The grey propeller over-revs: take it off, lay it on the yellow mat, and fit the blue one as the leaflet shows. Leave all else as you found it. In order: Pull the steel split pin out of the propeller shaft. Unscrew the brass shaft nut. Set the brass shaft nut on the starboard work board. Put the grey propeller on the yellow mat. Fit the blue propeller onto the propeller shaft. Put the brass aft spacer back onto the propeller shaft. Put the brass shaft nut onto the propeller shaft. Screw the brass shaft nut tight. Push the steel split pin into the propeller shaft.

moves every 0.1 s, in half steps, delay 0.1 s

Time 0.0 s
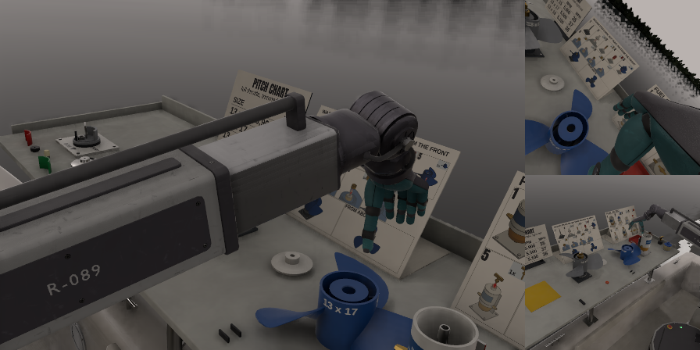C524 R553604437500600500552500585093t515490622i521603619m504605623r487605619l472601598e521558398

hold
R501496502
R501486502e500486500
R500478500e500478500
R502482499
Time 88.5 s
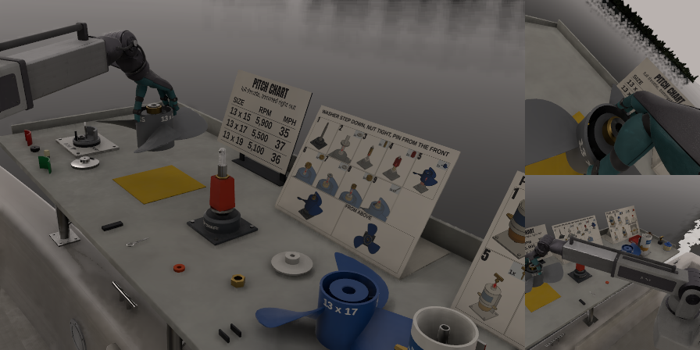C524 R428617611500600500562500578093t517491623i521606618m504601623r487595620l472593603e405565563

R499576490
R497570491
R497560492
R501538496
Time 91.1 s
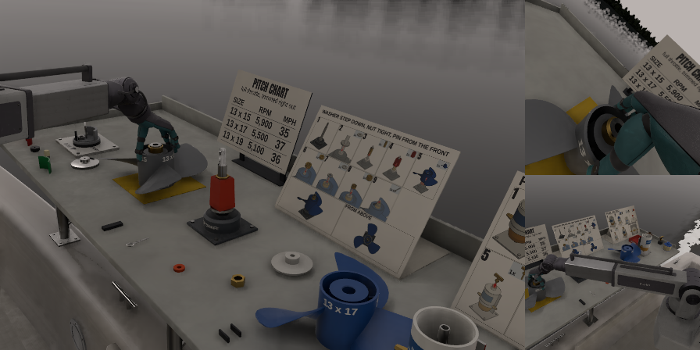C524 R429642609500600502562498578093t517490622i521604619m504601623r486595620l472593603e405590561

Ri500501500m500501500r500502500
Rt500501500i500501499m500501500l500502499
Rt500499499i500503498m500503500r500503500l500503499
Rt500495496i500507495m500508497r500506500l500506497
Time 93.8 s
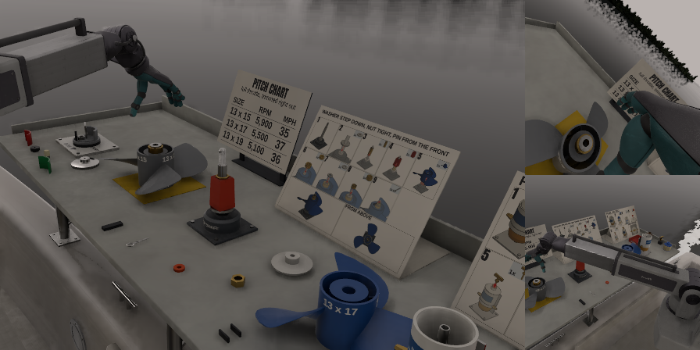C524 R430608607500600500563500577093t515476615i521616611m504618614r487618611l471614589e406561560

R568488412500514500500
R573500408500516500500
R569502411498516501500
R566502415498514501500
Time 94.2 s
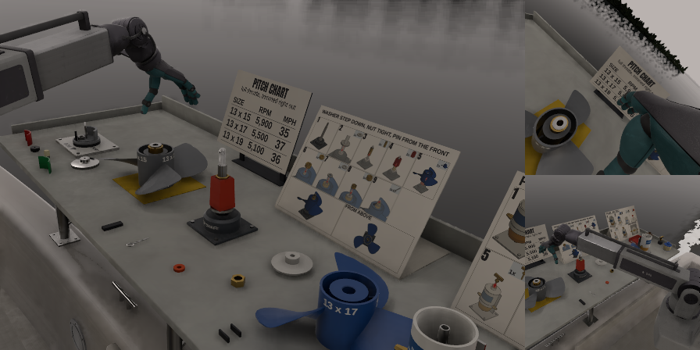C524 R443603589500600501571500570093t515476615i521616611m504618614r487618611l471614589e415557544

R564502415498514501500
R565500411497516499500
R564498413499516498500
R568496412500516500500
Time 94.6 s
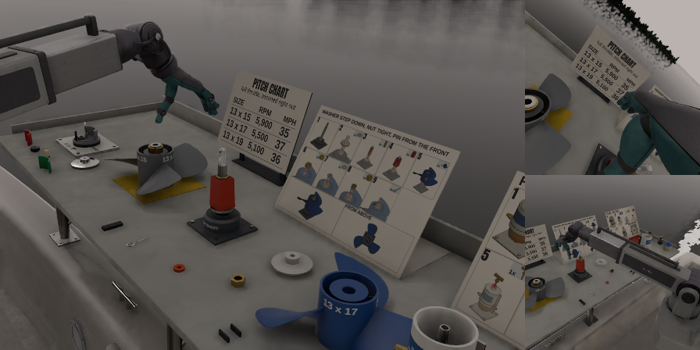C524 R457603570500600500578500562093t515476615i521616611m504618614r487618611l471614589e424557530

R571496415498514501500
R569496416497514499500
R566496415499516498500
R564500415500516500500
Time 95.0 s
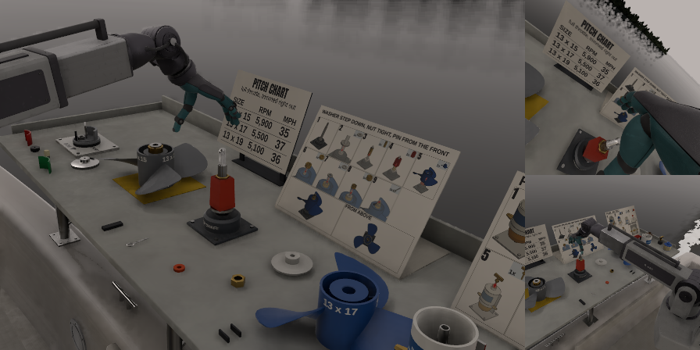C524 R472603551500600500585500553093t515476615i521616611m504618614r487618611l471614589e434556515

R568502418498514501500
R568502418497514499500
R565500417497516499500
R564500413499516498500
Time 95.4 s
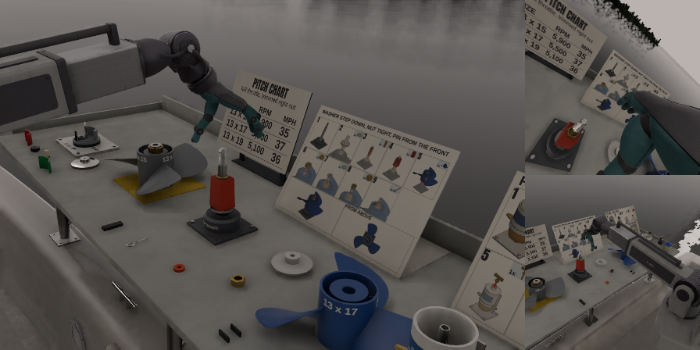C524 R486603533500600500590500543093t515476615i521616611m504618614r487618611l471614589e444556501

R563502411500516500500
R564502413498514501500
R564498413497514499500
R564496415499516498500
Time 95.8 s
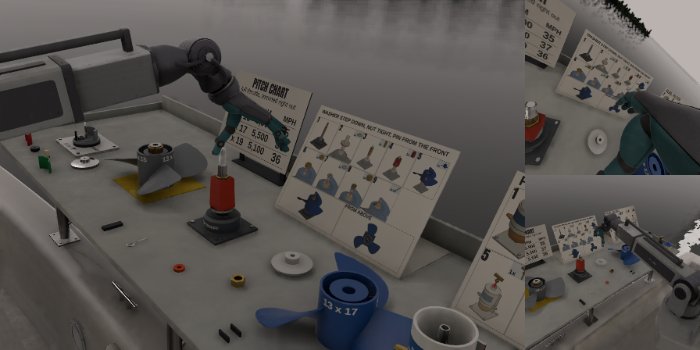C524 R500603513499600500595501532093t515476615i521616611m504618614r487618611l471614589e454556488

R566496415499516498500
R566496415498516501500
R568498414498516501500
R568502414499514498500
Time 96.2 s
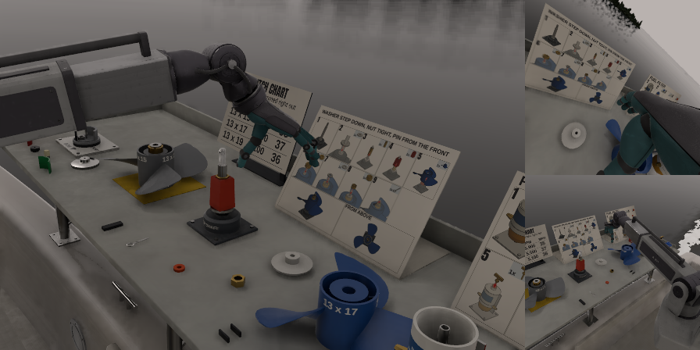C524 R514602494499600500598501521093t515476615i521616611m504618614r487618611l471614589e465555475

R566504415499514498500
R564502415497516499500
R564500415497516499500
R564500413499514498500
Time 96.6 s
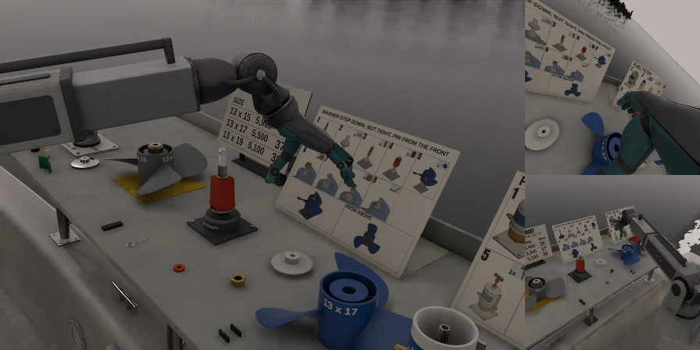C524 R528602475499600500599501510093t515476615i521616611m504618614r487618611l471614589e478556461

R564500413499514498500
R563500416498516501500
R561504416498516501500
R561518418499516498500
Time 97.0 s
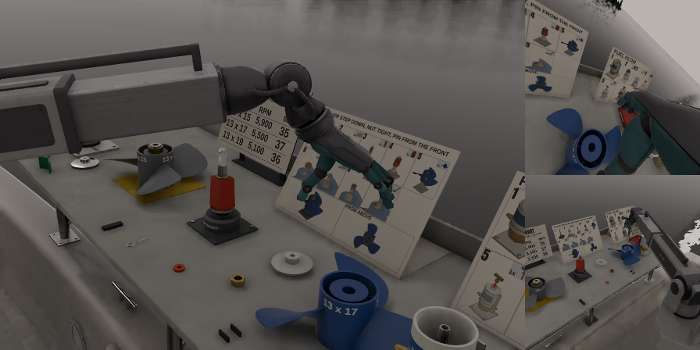C524 R542602456499600500600501499093t515476615i521616611m504618614r487618611l471614589e490555448

R559538425499516498500
R545566445497512499500
R530588465
R510588486
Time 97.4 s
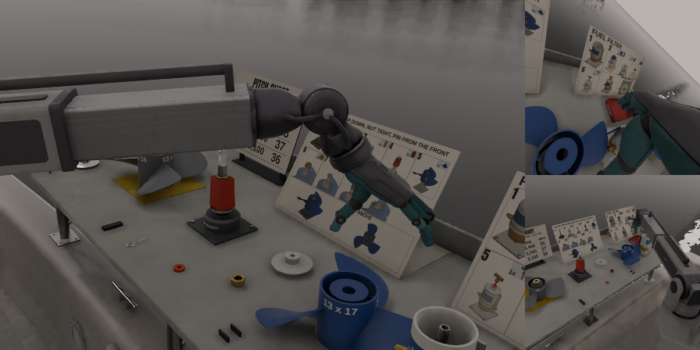C524 R554611440499600500599501488093t515476615i521617611m504618614r487618611l471614589e502562437

R499576498
R495546504
R497516505
hold
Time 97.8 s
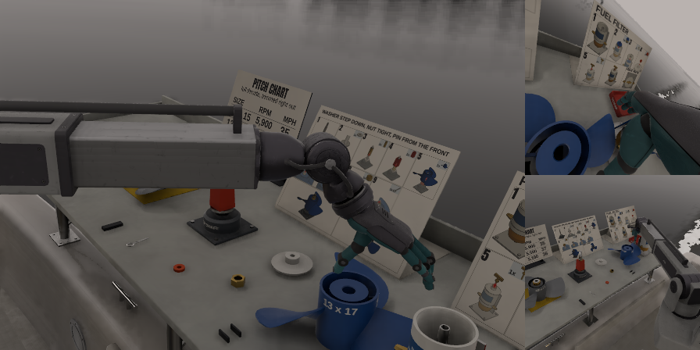C524 R555626438500600500599500488093t515476615i521617611m504618614r487618611l471614589e503576436

hold
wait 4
R499500504
hold
hold
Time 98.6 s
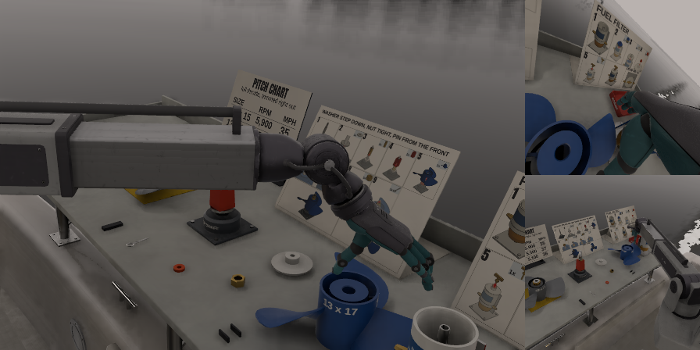C524 R555626438500600499599500488093t515476615i521617611m504618614r487618611l471614589e502576436

hold
R479514526
R459530547
R451538556
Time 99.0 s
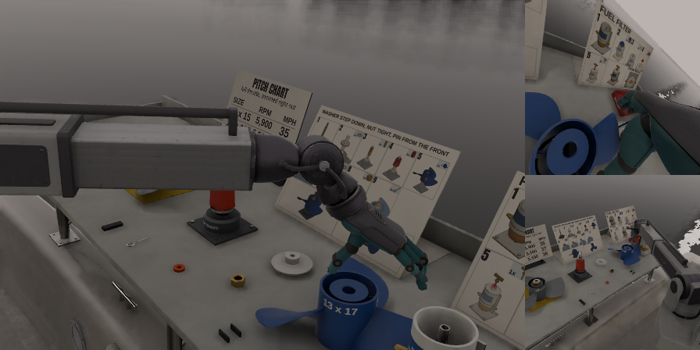C524 R552629442500600499599500488093t515476615i521617611m504618614r487618611l471614589e501577438

R456540551
R472540535
R489540516
R498542507
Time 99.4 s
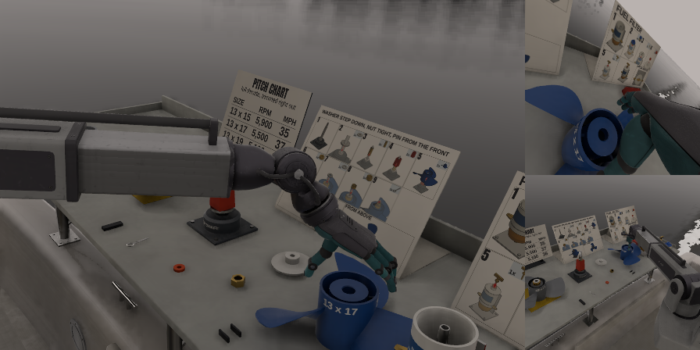C524 R545637450500600499599500488093t515476615i521617611m504618614r487618611l471614589e492584446

R501538504
R501524504
hold
hold
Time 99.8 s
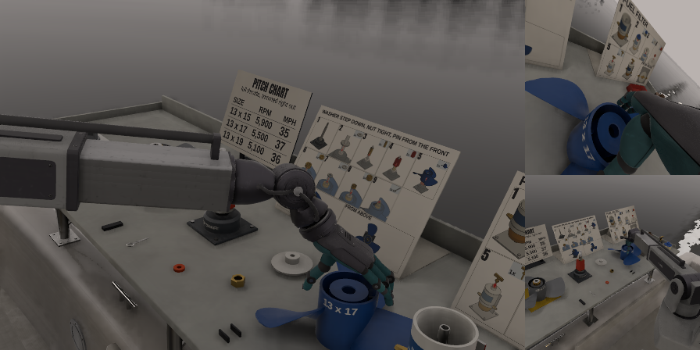C524 R545644451500600499599500488093t515476615i521617611m504618614r487618611l471614589e492591447

hold
Rt500504501i500498502m500497502r500499501l500496503
Rt500507503i500494504m500494504r500495504l500493506
Rt500510505i500491506m500491506r500492506l500491507
Rt500511505i500490506m500490506r500490506l500491507
Rt500507503i500490505m500489504r500489505l500491506
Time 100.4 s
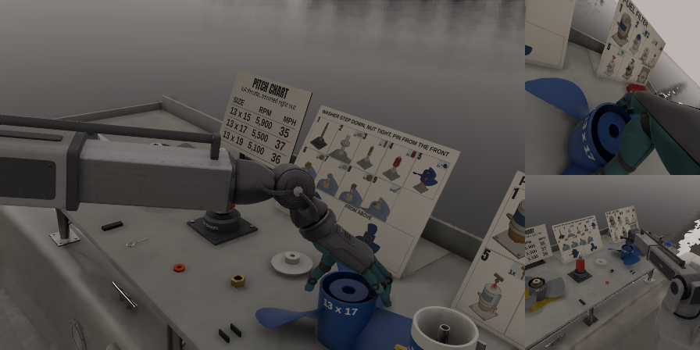C524 R545644451500600499599500488093t515483618i521611614m504612618r487614615l471607594e492591447

Ri500501499m500489503r500489503l501492505
Rt500503501m500502500r500490501l501492504
Rt500505500r500495500l501493503
Rt500507500r501502500l500492503
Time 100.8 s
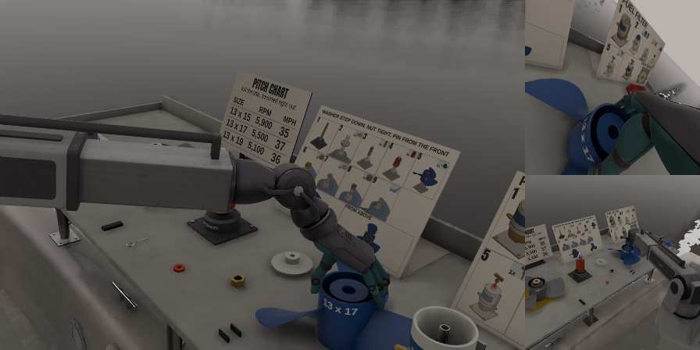C524 R545643450500600499599500488093t515490622i521610615m504605622r487601619l472596601e492591446

Rt500503500m500499500l500496502
Rt500517502i500490503m500493501l499509496
Rt501539500i499479506m500486502r500498501
Rt503557492i499471506m500481502r500494502l500508496
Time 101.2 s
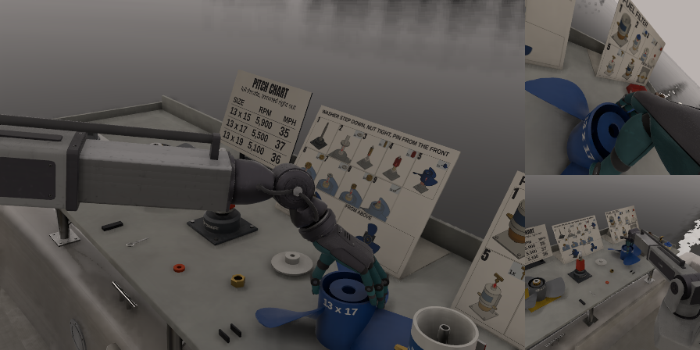C524 R545644450500600499599500488093t515494622i521610615m504607622r487605619l472593603e492591447

Ri499474505r500492502
Rt504559490i499471506m501480502r501489503l500498501
hold
hold
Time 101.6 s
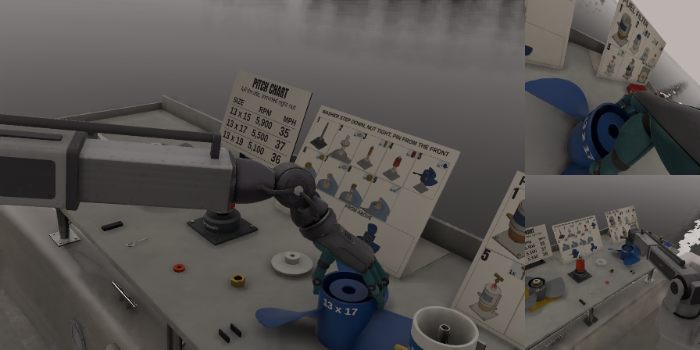C524 R545643451499600500599501488093t515496623i522607616m503605622r486603620l472600599e493590446

Ri498472505r502492502l500501499
hold
R499496503l500503499
R497480503
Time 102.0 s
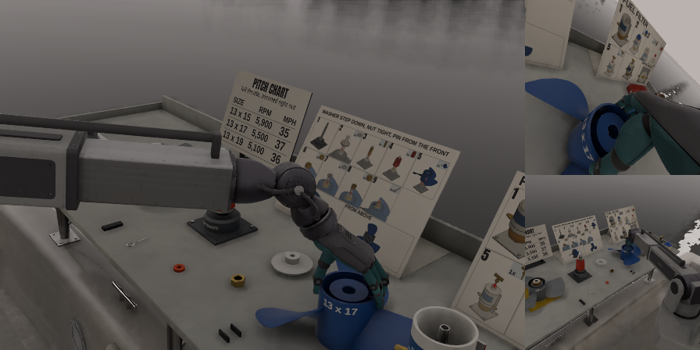C524 R545643451499600500599501488093t515496623i522607617m504605623r487602620l472599599e493590446

R491470511
R482464523
R473464534t501560488l500498501
R470458537
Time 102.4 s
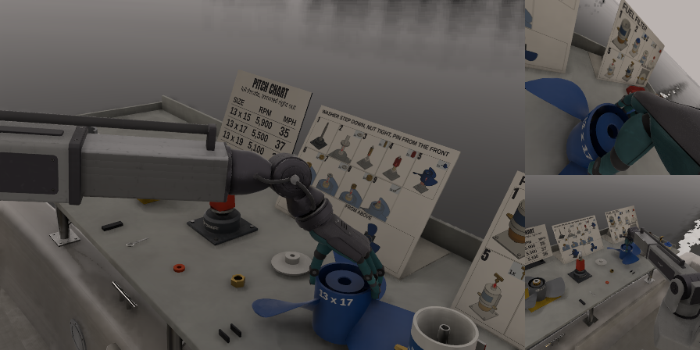C524 R542639454500600499599500488093t517495624i522607617m504604623r487601620l471601599e490587448

R477444531
R485422518m501480501l500501499
R494408508
R497400505
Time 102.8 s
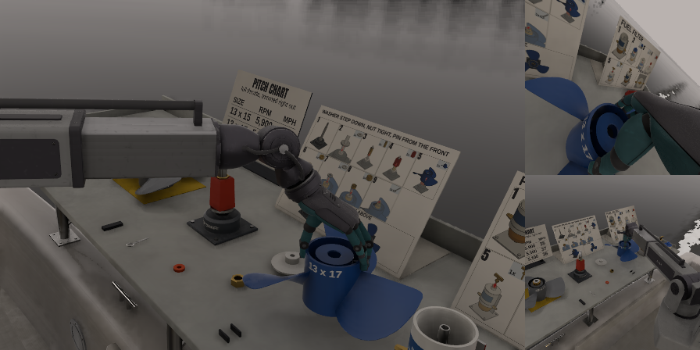C524 R538628459500600499599500488093t517496624i522607617m504604623r487601620l471600599e486579453

R499398504t500559488l500502499
R497400505
R496400506
R491400505
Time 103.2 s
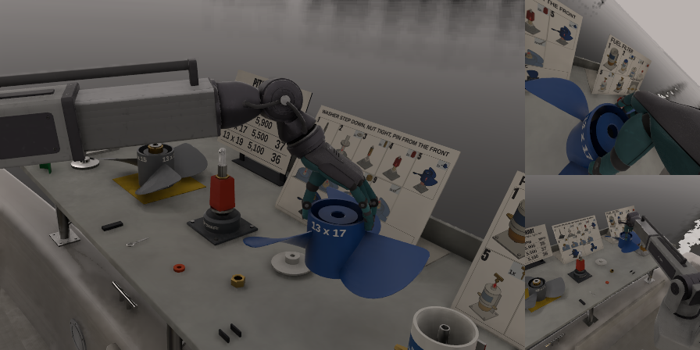C524 R538608460500600499599500488093t516496624i522607617m504605623r487601620l471602598e486562454

R487406513500498500500
R481416525500494500500
R477434537500486500500
R472452543500474500500t500559488i497473504m502479501r503493501
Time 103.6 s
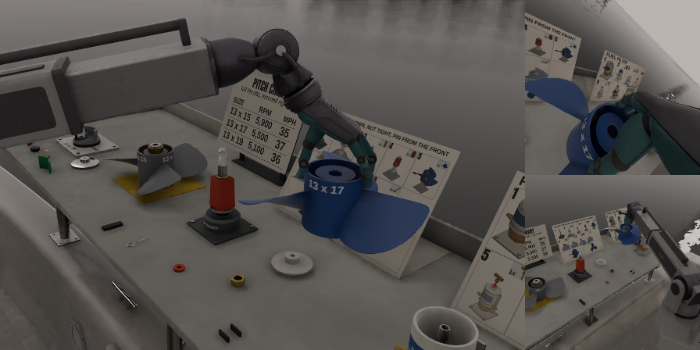C524 R535591463500600500600500491093t516496624i522607617m504605623r487601620l471602598e484547456

R468468549500464500500
R460478556500462500500
R455484561502462499500
R452488565502462499500r502492502
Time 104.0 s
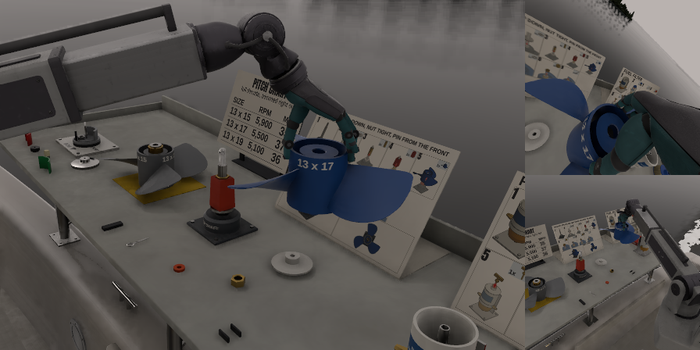C524 R528586474500600499599500517093t515496623i522606617m504604623r487601620l471602598e478542459

R453490566500462500500
R455490566500464500500
R455488566500462500500
R455488566503462501500
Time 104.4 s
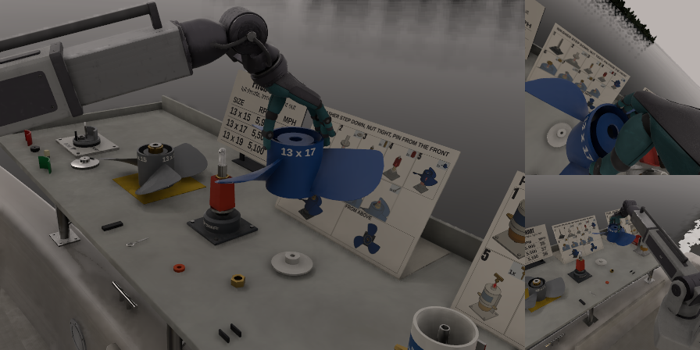C524 R518586488500600499590500544093t515495623i522606617m504604623r487601620l471602598e472542464

R455490568503464501500i496475504
R454492570500464500500
R455492572500462500500
R455492572503462501500
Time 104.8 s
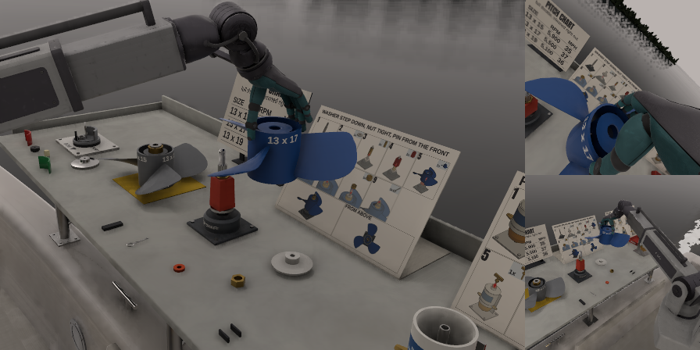C524 R508586503500600499574500567093t515496623i522606617m504604623r487601620l471602598e468542471

R455490568503462501500
R452490565501464502500
R451490563500464500500
R452494565500462500500
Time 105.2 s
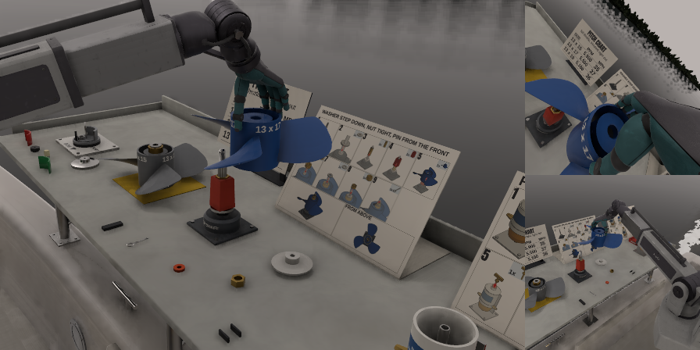C524 R498586518500600499553500585093t515496623i522606617m504604623r487601620l471602598e465541480

R455494566503462501500
R455490568503462501500
R453488568500462500500
R455486566500464500500
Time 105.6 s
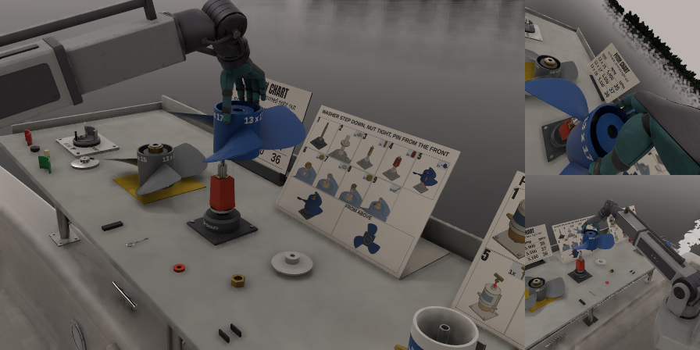C524 R488586532500600500526500596093t515496623i522606617m504604623r487601620l471602598e464542490

R459492560503466501500
R468502551503472501500
R481516532500482500500
R492532515
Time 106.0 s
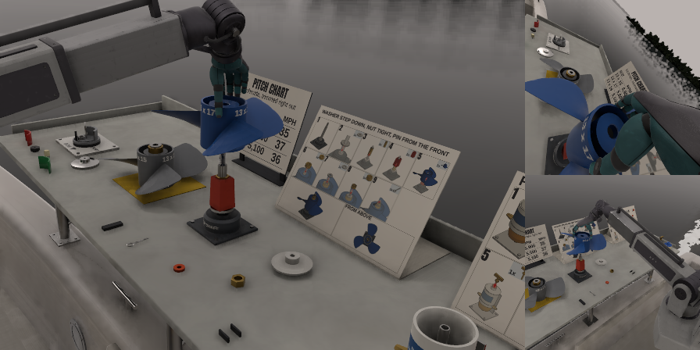C524 R481587544500600500503500600093t515496623i522606617m504604623r487601620l471602598e463542501

R497542503
R498544501
R497532499
R497508499t502559488i495476504m502478501r503492502
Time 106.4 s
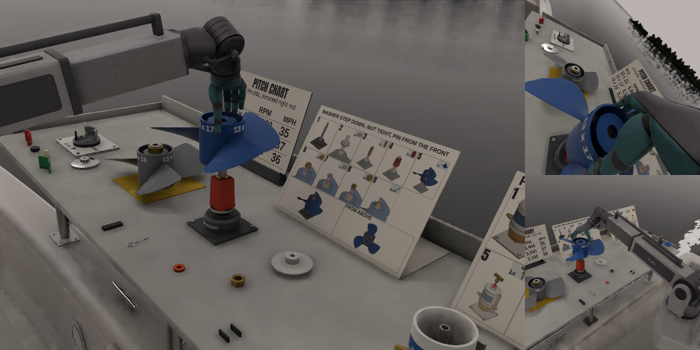C524 R480598546500600500502500600093t515496623i522606617m504604623r487601620l471602598e463551503

hold
R500488500
hold
hold
R499490498
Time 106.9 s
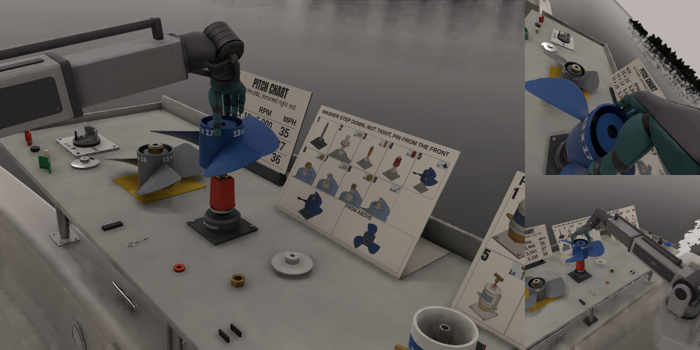C524 R480599546500600500502500600093t516496623i522606617m504604623r487601620l471602598e463553503

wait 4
R499488496
hold
hold
Rt501558489r504492502
hold
R498492501
R497502499
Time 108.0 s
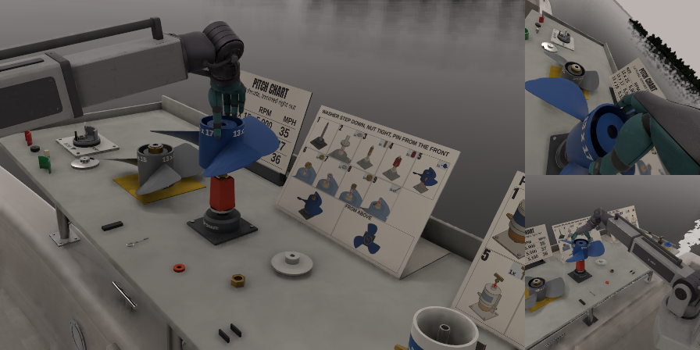C524 R480599545500600500502500600093t515496624i522606617m504604623r487602620l471602598e463553503

R499510498
R499506498
hold
hold
